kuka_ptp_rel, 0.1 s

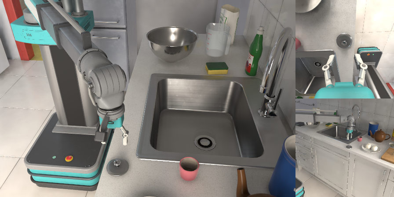R joints -36 206 206 0 -90 36, 775 520 1019, 0 0 -100, 0 -100 0, 47. Torso joints 714. Camera 1299 672 1537, -81 -9 -57, -10 99 -1

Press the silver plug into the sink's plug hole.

SET_torso({t1 -10.1})
